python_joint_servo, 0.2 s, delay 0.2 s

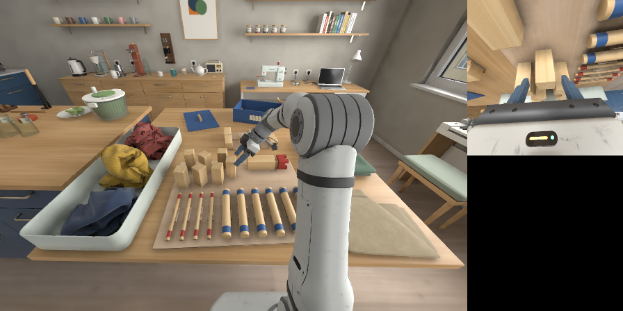R joints 0 23 96 39 66 74, 598 128 954, 2 58 -82, -100 4 1, 67. Torso joints 361. Base. Head 0 37. Camera 11 149 1407, 80 -1 -60, -1 -100 0
arm.servo_j([0.001, 0.404, 1.676, 0.688, 1.145, 1.289])
arm.gripper.move(0.067)
torso.move(0.361)
base.move(0.000, 0.000, 0.000)
head.move(-0.007, 0.643)

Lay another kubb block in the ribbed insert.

arm.servo_j([-0.029, 0.435, 1.706, 0.713, 1.082, 1.266])
arm.gripper.move(0.027)
